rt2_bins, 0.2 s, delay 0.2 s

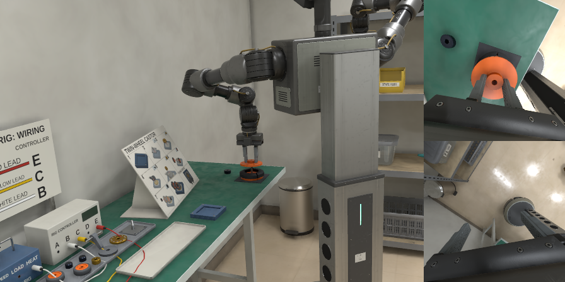R 424 -448 444, 0 0 -100, -99 -16 0, 110. L 316 210 85, 0 0 -100, -63 -78 0, 35. Base. Camera -1406 919 631, 93 -29 -23, -31 -95 -8

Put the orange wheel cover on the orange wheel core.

0 128 128 128 128 128 128 0 128 128 128 128 128 128 255 128 128 128
